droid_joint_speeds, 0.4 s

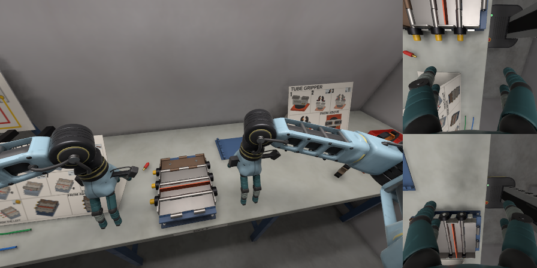R joints 80 59 -76 129 -91 97 69, 370 -186 168, 0 0 -100, -100 0 0, 112, tips 19 -67 131, 19 66 131, -19 66 131, -19 -66 131. L joints 107 62 -104 129 -83 85 -114, 372 199 172, -1 0 -100, -100 0 1, 112, tips 18 66 131, 19 -66 132, -19 -66 131, -19 66 132. Torso joints 737. Base. Camera 137 -14 596, 74 -12 -66, -16 -99 0

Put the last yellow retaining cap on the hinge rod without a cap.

done
